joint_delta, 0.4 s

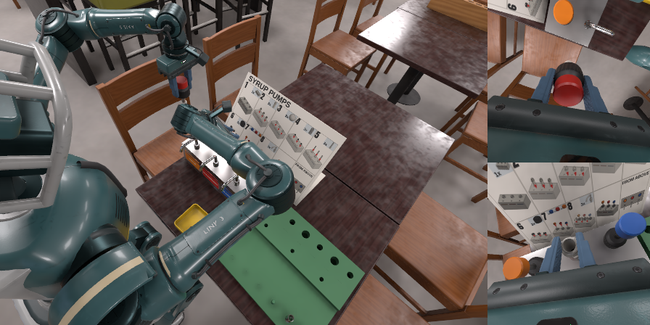R joints 103 11 -103 103 -124 88 -75, 521 -2 219, 70 -12 -71, -18 -98 0, 24. L joints 111 39 -93 91 -73 100 148, 480 183 304, 0 0 -100, -100 -10 0, 44. Torso joints 340. Base. Camera 122 -376 850, 45 35 -82, 69 -72 7

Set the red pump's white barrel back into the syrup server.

R490497491499489495507491 L500500500500500500500490 B500500500
